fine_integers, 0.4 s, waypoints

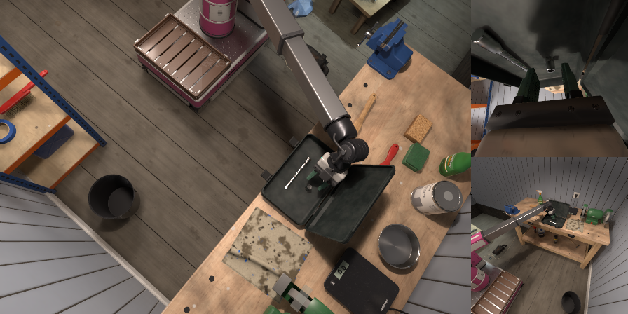R 601 1001 58, 47 -3 -88, 8 100 0, 40. Camera 1004 840 1081, -26 -10 -96, -64 76 9
60133,100087,5763,1078,26521,-219,4041

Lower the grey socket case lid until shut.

60771,104637,20509,235,30028,2300,4041
